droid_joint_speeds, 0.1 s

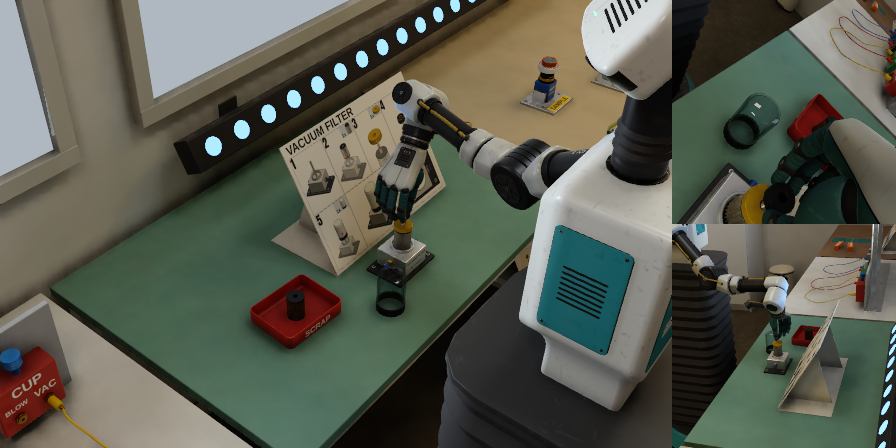R joints 44 20 52 51 -109 -103, 509 -321 143, 0 0 -100, -15 99 0, 19, tips 15 31 124, 21 65 125, 4 64 125, -13 60 121, -27 62 109. Torso joints 453. Base. Camera -227 793 1161, 50 -60 -62, -77 -64 0

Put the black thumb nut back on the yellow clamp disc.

[0.01, -0.02, -0.10, -0.04, 0.06, -0.07, 0.95, 0.000, 0.000, 0.000, 0.000, 0.000, 0.000, 0.000, 0.000, 0.000, 0.000, 0.000, 0.000, 0.000, 0.000, 0.000, 0.000, 0.000, 0.000, 0.00]
